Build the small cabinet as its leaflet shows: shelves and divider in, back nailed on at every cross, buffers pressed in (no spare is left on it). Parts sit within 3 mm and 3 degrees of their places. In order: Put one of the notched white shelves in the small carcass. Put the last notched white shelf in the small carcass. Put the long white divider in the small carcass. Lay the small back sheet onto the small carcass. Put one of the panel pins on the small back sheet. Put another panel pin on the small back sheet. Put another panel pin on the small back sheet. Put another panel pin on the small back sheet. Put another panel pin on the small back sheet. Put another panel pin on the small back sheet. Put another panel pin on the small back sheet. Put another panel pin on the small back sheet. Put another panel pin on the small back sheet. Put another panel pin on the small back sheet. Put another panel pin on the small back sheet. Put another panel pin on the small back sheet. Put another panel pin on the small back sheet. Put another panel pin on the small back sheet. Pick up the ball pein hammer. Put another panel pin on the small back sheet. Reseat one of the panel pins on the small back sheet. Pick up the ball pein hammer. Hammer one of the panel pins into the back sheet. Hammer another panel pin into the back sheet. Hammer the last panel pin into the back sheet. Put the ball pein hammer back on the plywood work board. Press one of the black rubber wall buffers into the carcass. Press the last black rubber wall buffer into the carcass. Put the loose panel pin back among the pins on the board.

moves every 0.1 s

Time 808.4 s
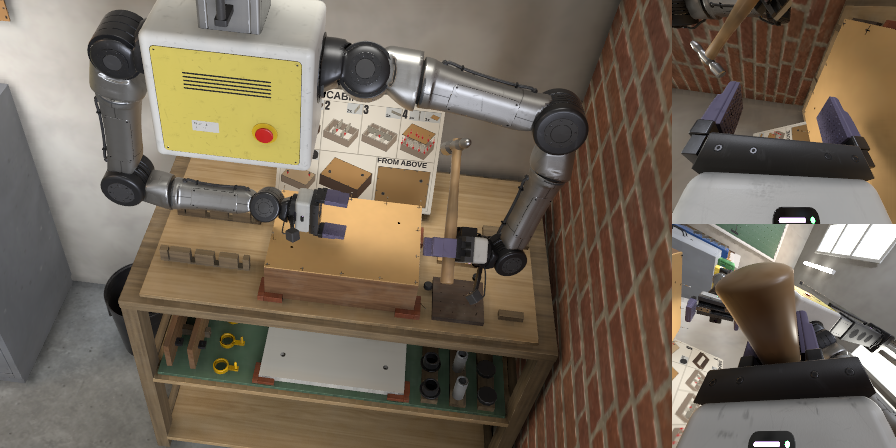C547 R561779500404476485527427437030e615711520 L520798535599501483499600499094e394792554

R500499500
R501524498494498494500
R503570491477495482500
R503605485464495474500
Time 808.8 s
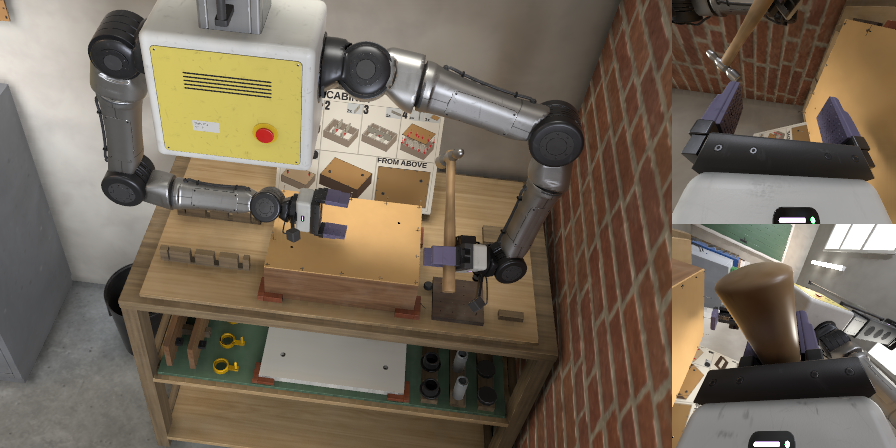C547 R562791499403483485522415451030e612719515 L521798535599501483499600499094e394792554

R502615485461498471500
R503597487469500474500
R507514486501500495500
R509426487526499516500
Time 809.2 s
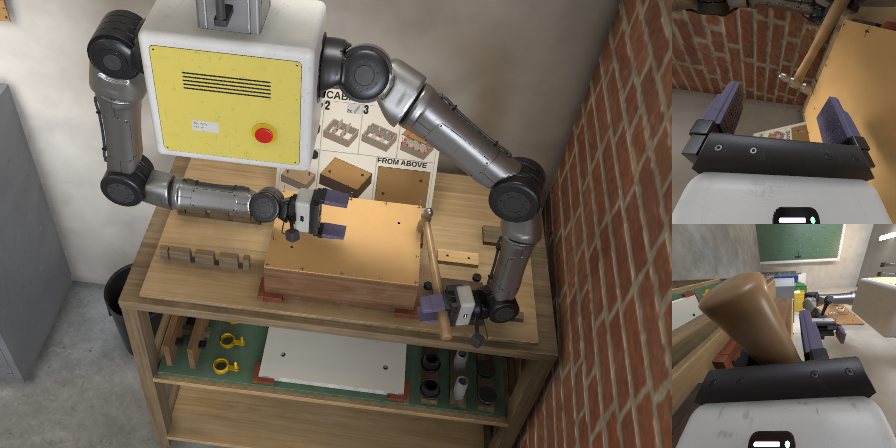C547 R563826494401506486496401487037e602741506 L520798535599501483499600499094e394792554

R504381506538501527500
R494382529541505528500
R490423530528505520500
R494467514
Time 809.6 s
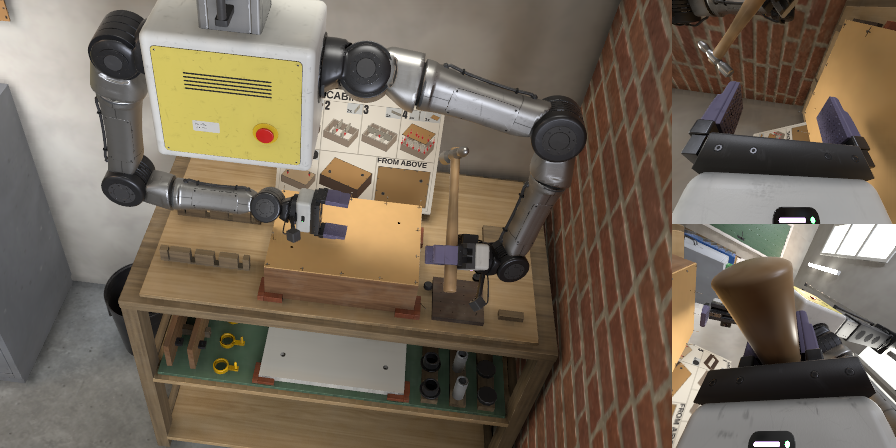C547 R563783498403480485525424440030e614712519 L521798535599501484499600499094e394792554

hold
hold
R501546494485497488500
R502593488468494476500
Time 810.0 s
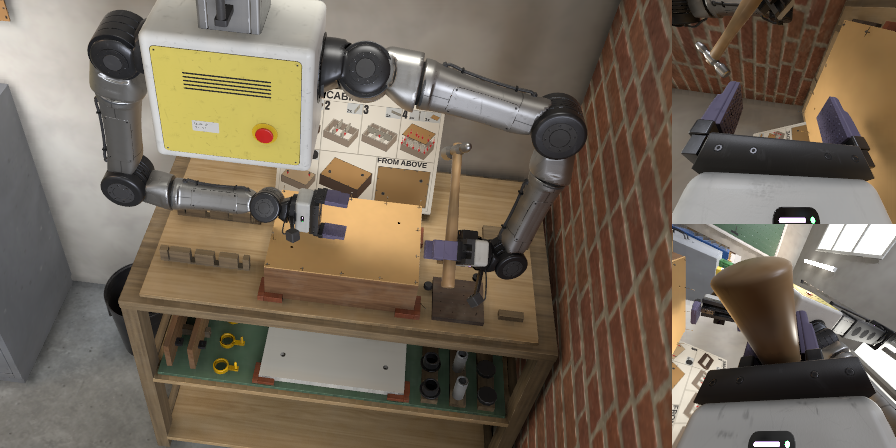C547 R563785499403480486525421444030e613715517 L521798536599501484499600499094e394792554

R499618485458496470500
R499615488462498470500
R504554489486500484500
R508461486517499507500
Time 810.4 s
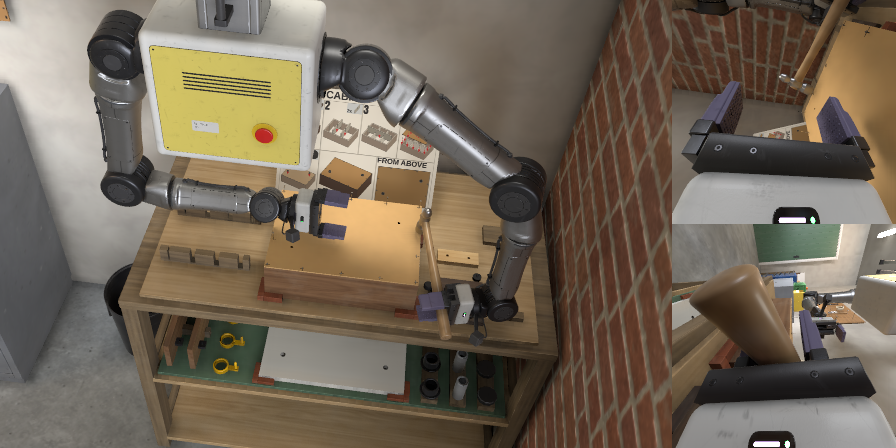C547 R562825495401504486497401489037e601742506 L520798535599501483499600499094e394792554

R507394495535500523500
R498377520542503529500
R489401533536505524500
R490447523520504514500
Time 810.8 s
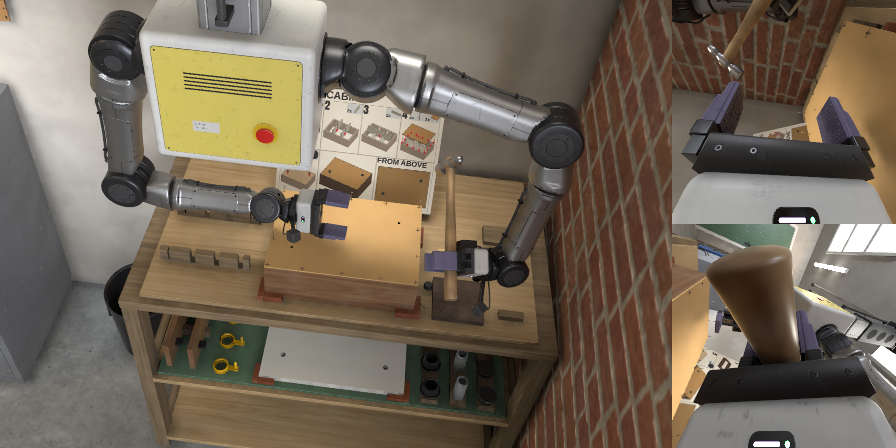C547 R562783498403480485525423442030e614713518 L521798535599501484499600499094e394792554

R496483507
R500497499501501502500
hold
hold
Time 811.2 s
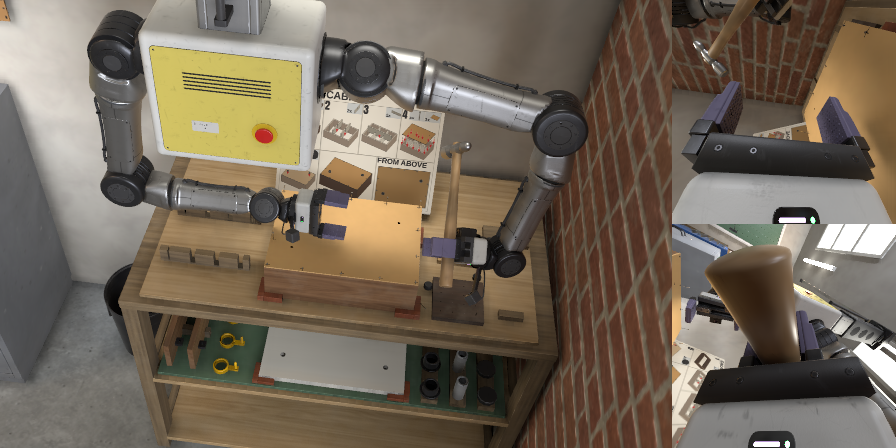C547 R561779500404475486528426438030e614711520 L520798535599501483499600499094e394792554

R501546497485496487500
R502594492468494476500
R500619488458496470500
R500617486462499470500
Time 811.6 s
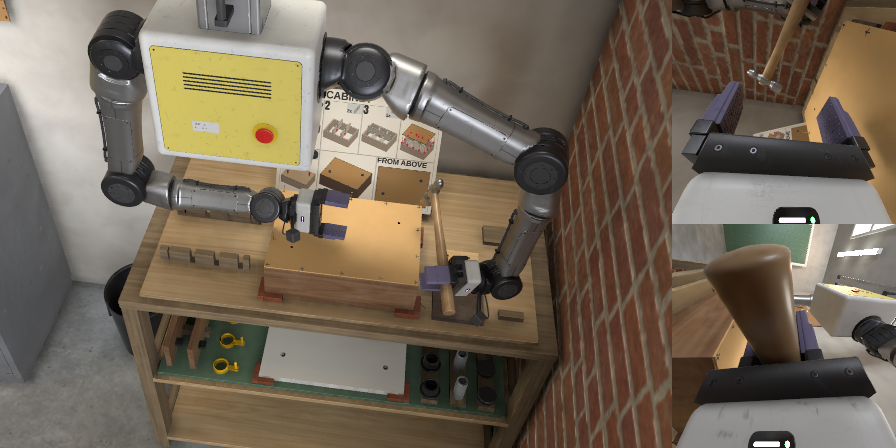C547 R561809497401494486509403476030e607730509 L520798535599501483499600499094e394792554

R505555486486500485500
R509462484518500508500
R508395496536500523500
R499378523542503528500
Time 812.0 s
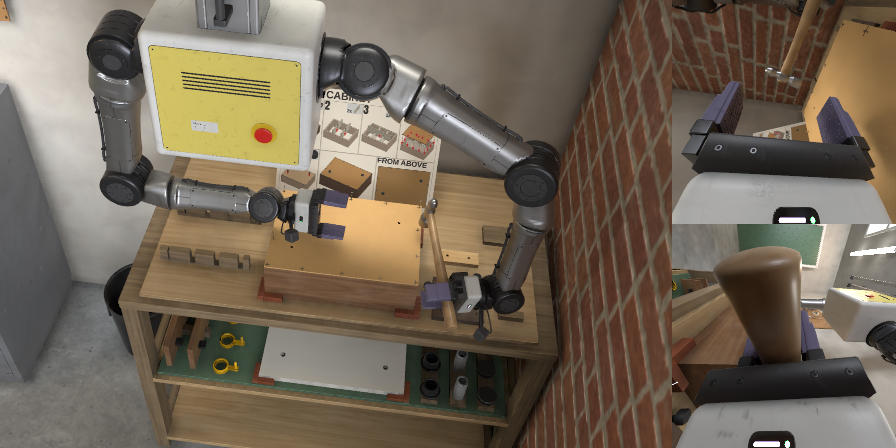C547 R563805492401493486512407466030e608727508 L520798535599501483499600499094e394792554

R490402537536505524500
R491448526519504515500
R496484507
hold
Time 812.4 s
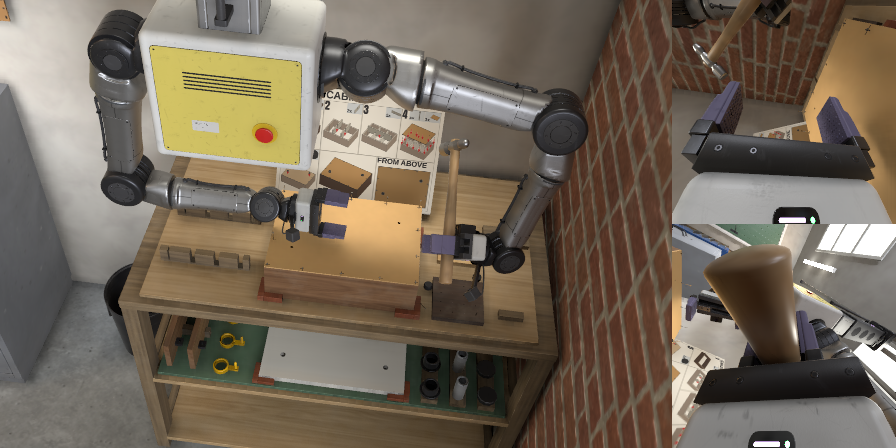C547 R561779502404476486528426439030e614711520 L520798535599501483499600499094e394792554

R500499500
R501520498496498494500
R501565490479495482500
R500602484465495474500
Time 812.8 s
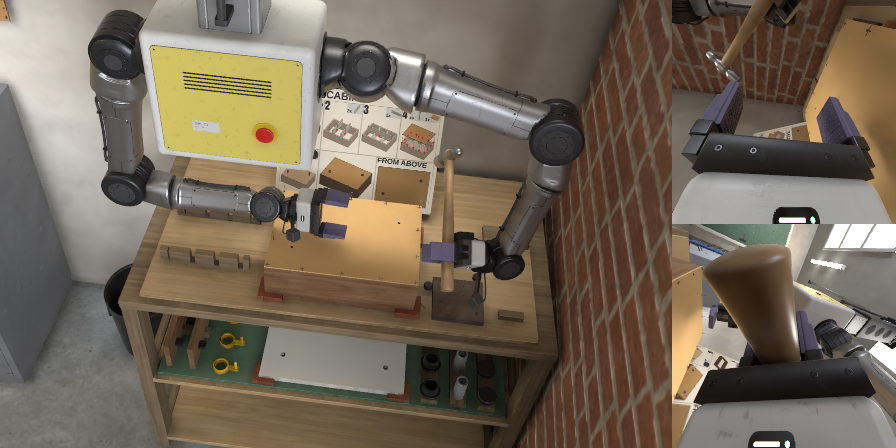C547 R561785501403479486525420445030e612718514 L521798536599501484499600499094e394792554

R500614483461497471500
R502603485467499473500
R507524485497500492500
R511434484522500514500
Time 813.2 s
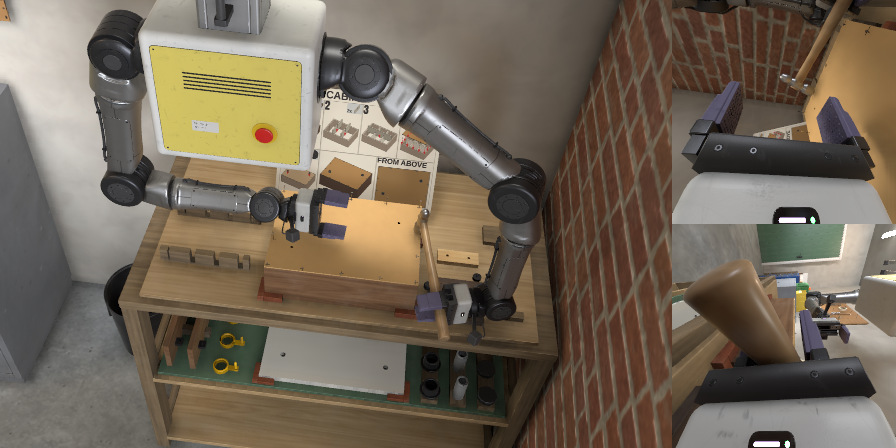C547 R561826495401506486495401489038e601741505 L520798535599501483499600499094e394792554

R507383504537501526500
R495380533542504529500
R488415537531505522500
R491459520514503512500
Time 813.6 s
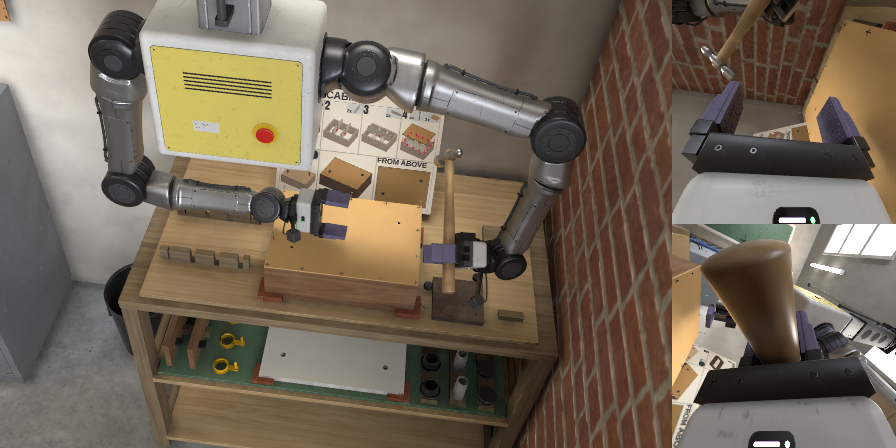C547 R562784500403481485524422442030e614712519 L521798535599501484499600499094e394792554

hold
hold
R502546494485497488500
R503593487468494476500
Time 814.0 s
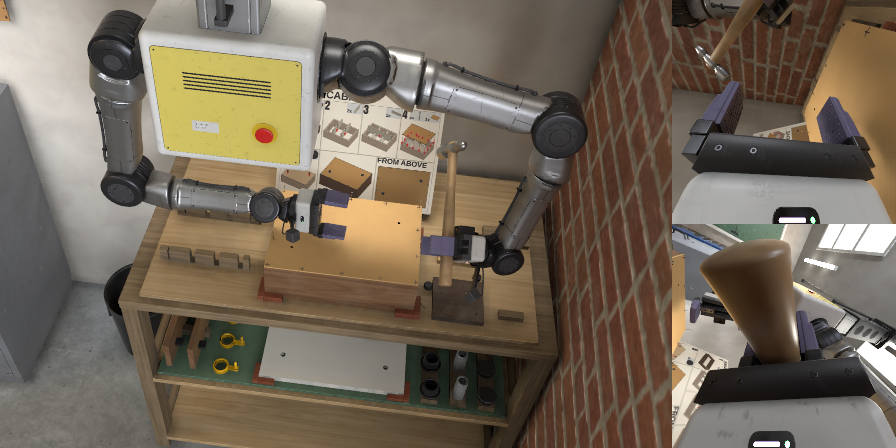C547 R561785502403480486525420445030e613714517 L521798536599501484499600499094e394792554

R501616482459496471500
R500614484462498470500
R505561487484500483500
R509469485515500505500
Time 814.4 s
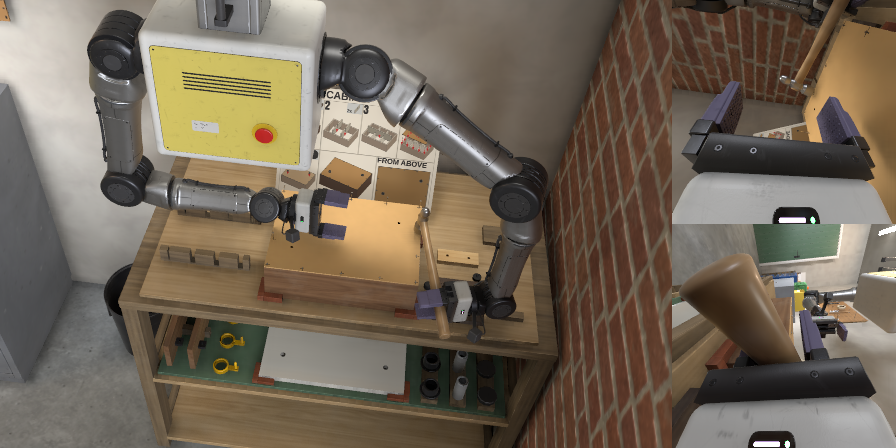C547 R561825495401505486497401490036e600742505 L520798535599501483499600499094e394792554

R509400494534500522500
R500381520540502528500
R489398540537505525500
R488440531522504516500
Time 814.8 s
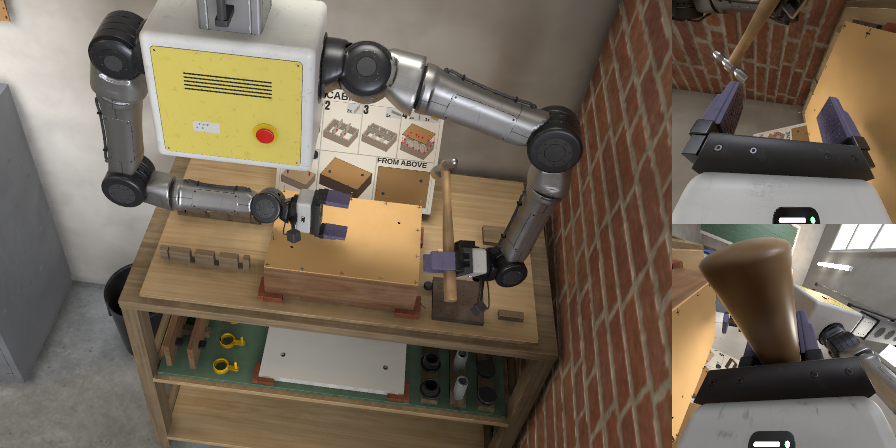C547 R562789498402483485522417449030e614713517 L521798535599500483499600499094e394792554

R495477511
hold
R500499499
R501513499498499496500
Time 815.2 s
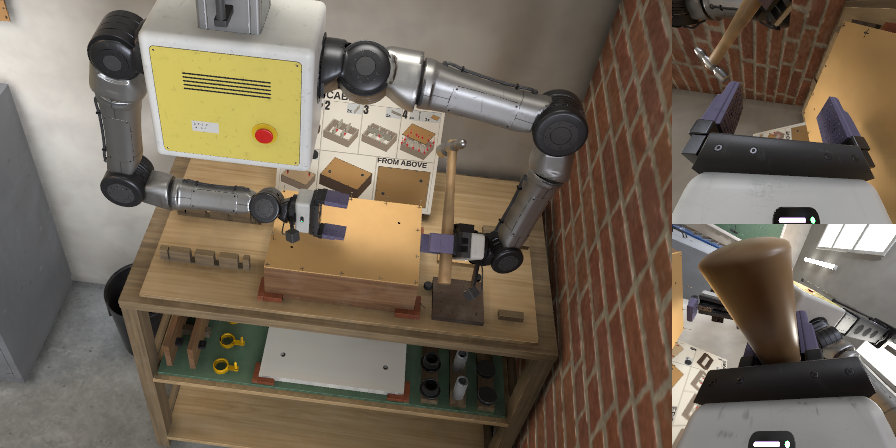C547 R560779503404476486528425440030e614711520 L520798535599501483499600499094e394792554

R503555491482496485500
R504595483467494475500
R502615480460497471500
R502610483464500472500
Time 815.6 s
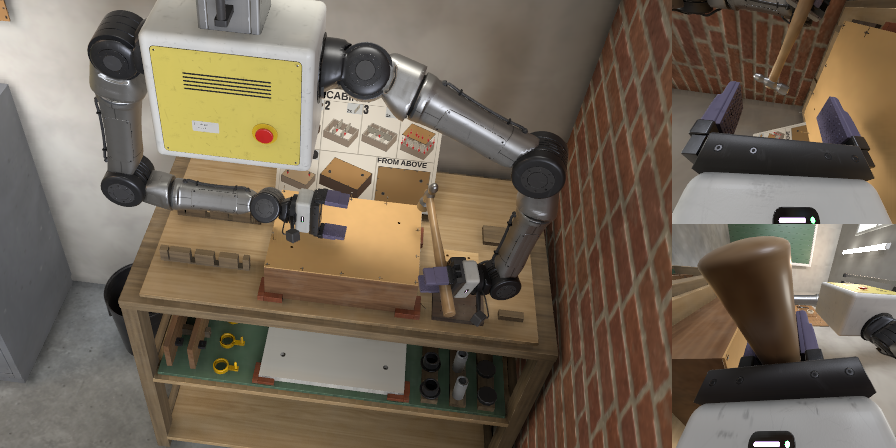C547 R561811498401496486507402481030e606732507 L520798535599501483499600499094e394792554

R505537484492500489500
R510445483520499511500
R508390501535500524500
R497382530539504528500
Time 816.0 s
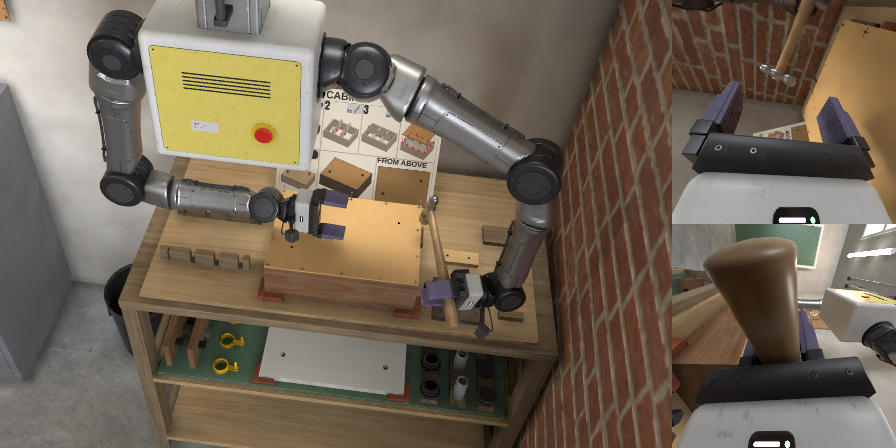C547 R563802493401492485513407465030e608725508 L520798535599501483499600499094e394792554

R489407542532505523500
R491449527517503513500
R497483507506501505500
hold
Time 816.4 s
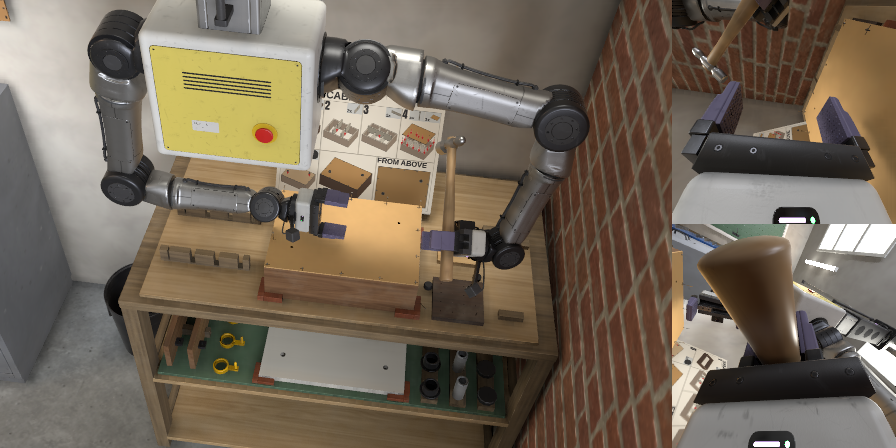C547 R561778504404476485528425441030e615709521 L520798535599501483499600499094e394792554

R500500500
R501522498495499494500
R503567489479496483500
R502603481466495475500
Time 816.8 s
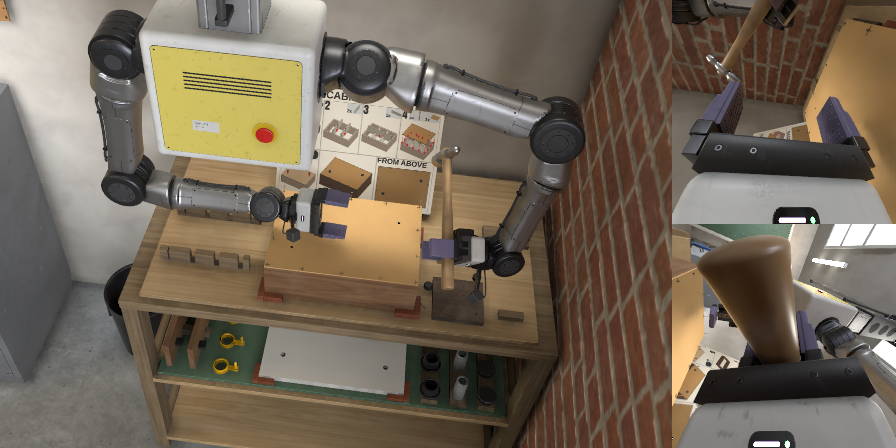C547 R562789502403483486522414453030e612717514 L521798536599501483499600499094e394792554

R501615480462497471500
R502602484467500473500
R508525484497500492500
R513435482522499514500
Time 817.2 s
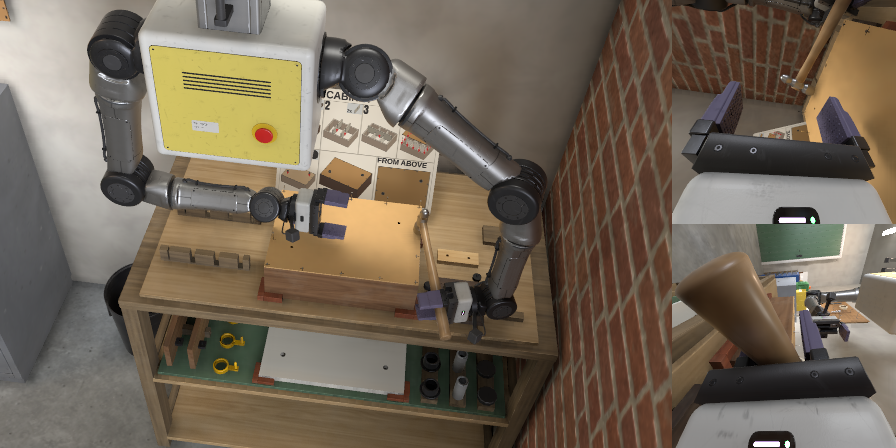C547 R562824495401504486497401486034e601740504 L520798535599501483499600499094e394792554

R509385503536501525500
R496380535540504528500
R488412542530505522500
R491456524514503512500
